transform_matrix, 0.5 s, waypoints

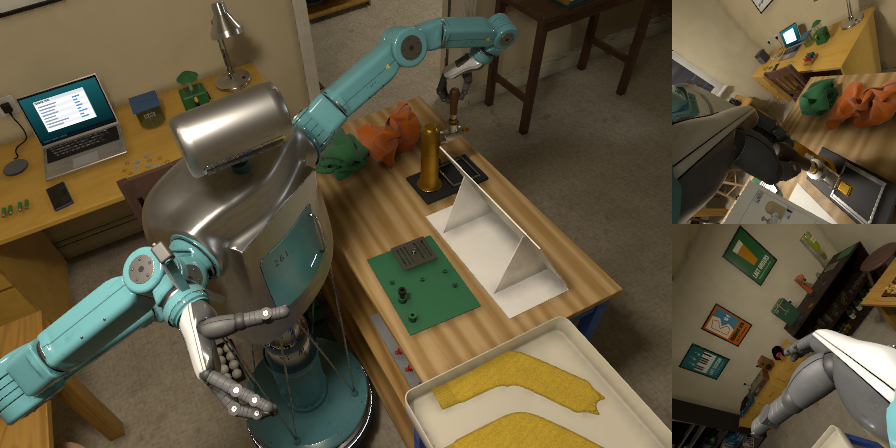R 408 -357 641, 93 37 0, 35 -89 -29, 96, tips 15 -12 123, 21 106 124, 4 106 125. L 243 673 324, 0 0 -100, 86 51 0, 21, tips 15 -28 124, 24 -64 126, 6 -65 126. Base. Camera 695 -556 1223, -42 54 -73, 85 51 -11
right matrix: 0.106 0.353 0.930 0.408 -0.271 -0.889 0.369 -0.357 0.957 -0.291 0.002 0.641; gripper: 0.096; thumb: 0.015 -0.012 0.123; index: 0.021 0.106 0.124; middle: 0.004 0.106 0.125
left matrix: -0.512 0.859 -0.002 0.243 0.859 0.512 -0.003 0.673 -0.001 -0.004 -1.000 0.324; gripper: 0.021; thumb: 0.015 -0.028 0.124; index: 0.024 -0.064 0.126; middle: 0.006 -0.065 0.126
base: 0.000 0.000 0.000

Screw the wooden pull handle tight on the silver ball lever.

right matrix: 0.106 0.353 0.930 0.408 -0.272 -0.889 0.369 -0.357 0.957 -0.291 0.002 0.641
left matrix: 0.459 0.889 0.000 0.243 0.889 -0.459 0.006 0.672 0.006 -0.003 -1.000 0.324; gripper: 0.003; thumb: 0.016 -0.048 0.118; index: 0.022 -0.053 0.122; middle: 0.006 -0.054 0.122
